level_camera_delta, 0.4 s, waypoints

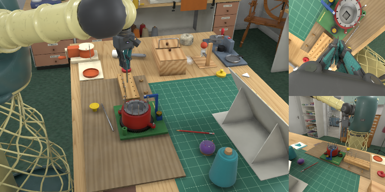R -84 644 1137, 0 100 0, -81 0 -59, 2. Base. Camera 919, 0 58 81, 100 0 0

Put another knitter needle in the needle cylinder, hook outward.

R509525447499488500498 B500500500
